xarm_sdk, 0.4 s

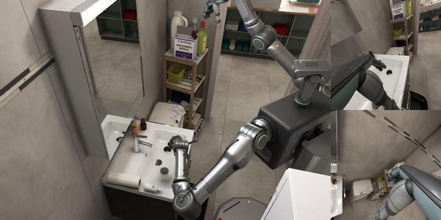R 708 50 947, 0 0 -100, 100 0 0, 114, tips 18 -13 147, 25 124 148, 5 125 149, -15 125 145, -33 123 122. L 422 410 297, 2 -30 -95, -100 8 -4, 114, tips 18 13 147, 28 -124 148, 8 -124 149, -12 -48 79, -25 -47 71. Camera -412 1007 1532, 65 -37 -66, -50 -87 -1
right.set_servo_cartesian([707.9, 50.0, 946.6, -179.9, 0.1, 90.0])
right.set_gripper_position(850)
right.move_thumb(17.8, -12.6, 147.0)
right.move_index(25.1, 124.1, 148.4)
right.move_middle(4.7, 124.6, 149.1)
right.move_ring(-14.9, 125.1, 144.7)
right.move_little(-33.4, 122.9, 122.4)
left.set_servo_cartesian([422.2, 409.6, 297.4, -177.3, -17.6, -95.3])
left.set_gripper_position(850)
left.move_thumb(17.9, 12.9, 146.9)
left.move_index(28.2, -124.0, 148.5)
left.move_middle(7.7, -124.4, 149.1)
left.move_ring(-11.8, -47.9, 78.6)
left.move_little(-25.2, -46.6, 71.1)

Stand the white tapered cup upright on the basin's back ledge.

right.set_servo_cartesian([708.1, 50.1, 946.6, -179.9, 0.1, 90.0])
left.set_servo_cartesian([434.2, 439.3, 285.2, -179.0, -7.6, -92.8])
left.move_thumb(17.9, 12.6, 147.0)
left.move_index(27.7, -124.0, 148.4)
left.move_middle(7.4, -124.5, 149.1)
left.move_ring(-11.9, -48.0, 78.4)
left.move_little(-25.0, -46.7, 71.1)
